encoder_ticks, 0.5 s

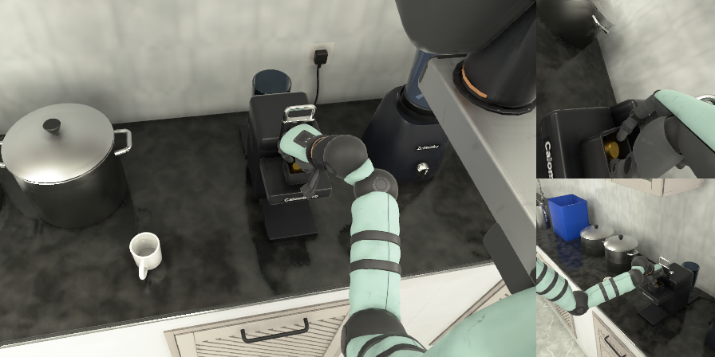R joints 17 27 84 -46 -59 -9, 639 -61 241, 31 -24 -92, 80 59 11, 15, tips 15 23 124, 22 62 126, 5 44 69, -11 41 61, -27 38 55. Torso joints 480. Camera 27 184 1026, 58 -17 -80, -20 -98 7
2239,2359,3009,1522,1371,1944,15,15,23,124,22,62,126,5,44,69,-11,41,61,-27,38,55,480

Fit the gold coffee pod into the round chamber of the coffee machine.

2245,2364,3016,1497,1364,1967,19,16,20,124,22,65,126,5,44,68,-11,41,61,-27,38,55,480
